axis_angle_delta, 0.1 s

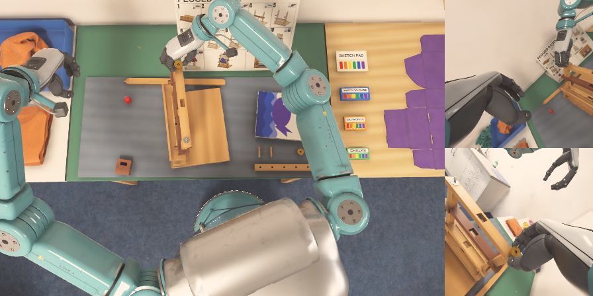R 598 -22 334, 5 21 -98, 3 98 21, 21, tips 15 27 125, 24 63 126, 6 63 125. L 561 224 508, 0 0 -100, -91 42 0, 33, tips 15 -23 125, 24 -70 125, 7 -71 126. Base. Camera 188 13 1154, 16 -7 -98, -38 -93 0

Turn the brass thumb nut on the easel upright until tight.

right position: -0.1 -0.2 -0.1; rotation: 0.03 0.20 -0.98 20.9; gripper: 0.4; thumb: 0.1 0.6 -0.2; index: 0.0 -0.1 -0.1; middle: 0.0 -0.1 -0.1
left position: 0.0 -0.1 0.0; gripper: 3.3; thumb: 0.0 -0.1 0.0; index: 0.0 -0.1 0.0; middle: 0.0 0.0 0.0
base: 0.0 0.0 0.0
